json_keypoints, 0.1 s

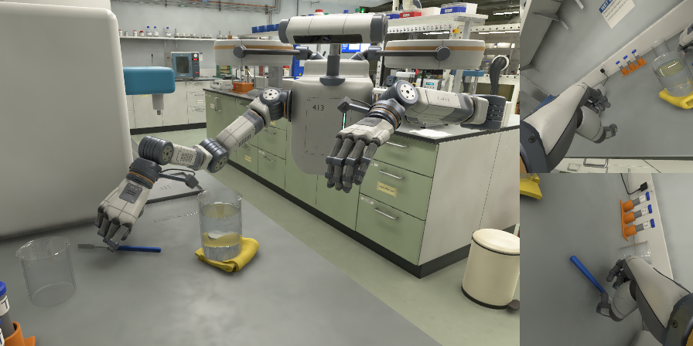R 618 -393 14, 9 -41 -91, 98 21 0, 13, tips 18 27 106, 17 67 108, 6 44 74, -10 40 66, -22 39 60. L 567 63 185, 36 -18 -91, -81 42 -40, 36, tips 15 -21 124, 21 -72 125, 4 -73 125, -12 -73 122, -28 -75 110. Camera 1181 73 402, -92 -24 -32, -26 97 1
{"right": {"points": [607.3, -344.4, 123.7, 601.7, -396.6, 14.5, 633.9, -389.5, 14.5], "thumb": [17.6, 27.4, 106.4], "index": [17.5, 66.8, 107.7], "middle": [6.5, 43.9, 74.1], "ring": [-10.1, 40.1, 65.7], "little": [-21.6, 38.9, 59.9]}, "left": {"points": [524.0, 84.4, 294.4, 544.7, 74.8, 173.3, 590.3, 50.9, 196.1], "thumb": [15.1, -21.2, 124.1], "index": [21.0, -72.2, 125.2], "middle": [4.2, -72.7, 125.1], "ring": [-12.3, -73.3, 121.8], "little": [-28.1, -74.6, 109.7]}}

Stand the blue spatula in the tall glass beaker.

{"right": {"points": [597.5, -305.0, 122.4, 591.6, -360.1, 14.7, 623.9, -353.4, 14.6], "thumb": [17.5, 27.3, 106.4], "index": [17.4, 67.0, 107.7], "middle": [6.5, 43.9, 73.7], "ring": [-10.2, 39.9, 65.8], "little": [-21.5, 38.7, 60.0]}, "left": {"points": [524.2, 84.4, 294.4, 544.9, 74.8, 173.2, 590.5, 51.0, 196.0], "thumb": [15.3, -21.1, 124.1], "index": [21.0, -72.1, 125.2], "middle": [4.2, -72.2, 125.0], "ring": [-12.3, -73.1, 121.7], "little": [-28.0, -74.5, 109.7]}}
